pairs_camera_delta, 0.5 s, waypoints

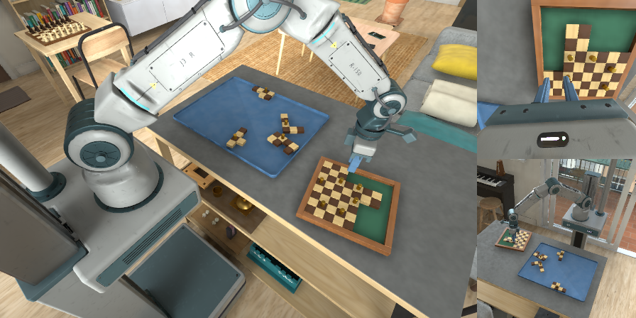R 330 14 719, 3 66 75, -38 70 -61, 26. Base. Camera 637, -3 -67 -74

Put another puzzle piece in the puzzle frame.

position x=-83 y=-139 z=+126 rotation rx=-0.9 ry=-20.0 rz=-21.8 | base forward=+0 left=+0 turn_left=+0.0
